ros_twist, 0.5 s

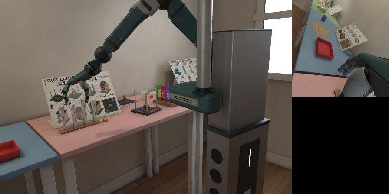R 340 556 203, 5 9 -99, 47 88 10, 72, tips 15 4 125, 21 90 126, 4 90 125. Base. Camera -644 781 437, 83 -50 -24, -52 -85 -4

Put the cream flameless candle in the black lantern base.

twist: {linear: {x: 0.001, y: -0.001, z: 0.000}, angular: {x: 0.00, y: 0.00, z: 0.00}}
gripper: {position: 0.072}
thumb: {thumb_x: 0.000, thumb_y: 0.000, thumb_z: 0.000}
index: {index_x: 0.000, index_y: 0.000, index_z: 0.000}
middle: {middle_x: 0.000, middle_y: 0.000, middle_z: 0.000}
cmd_vel: {linear: {x: 0.000, y: 0.000}, angular: {z: -0.529}}
